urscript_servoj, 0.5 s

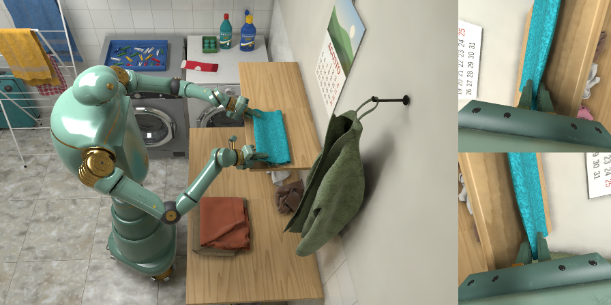R joints 56 23 -45 91 37 -65 -36, 670 -114 1280, 89 26 -37, 37 5 93, 11. L joints 57 25 -48 92 37 -64 -33, 666 117 1281, 89 -26 -37, -37 4 -93, 11. Torso joints 525. Base. Camera 430 -968 2450, 6 60 -80, 100 -6 3
servoj([0.9709, 0.3988, -0.7796, 1.5806, 0.6475, -1.1277, -0.6220]) # right
rq_move(229) # right
servoj([0.9958, 0.4450, -0.8376, 1.6049, 0.6524, -1.1086, -0.5683]) # left
rq_move(230) # left
set_torso([0.525])
set_base([0.000, 0.000, 0.0000])

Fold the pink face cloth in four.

servoj([0.9699, 0.3929, -0.7778, 1.5820, 0.6387, -1.1399, -0.6101]) # right
rq_move(204) # right
servoj([0.9980, 0.4463, -0.8366, 1.6073, 0.6572, -1.1130, -0.5680]) # left
rq_move(204) # left
